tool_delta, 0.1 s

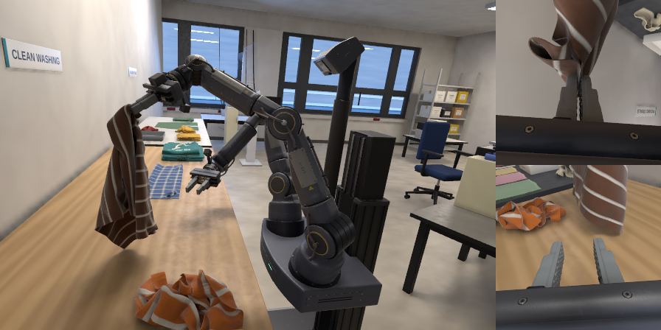R -170 375 935, -30 21 -93, -95 0 31, 33. L -288 78 728, -58 49 -65, 77 7 -64, 3. Base. Camera 1318, 2 28 96, 100 -7 0

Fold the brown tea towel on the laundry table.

R501500503500500500495 L499501503490499492497 B500500500
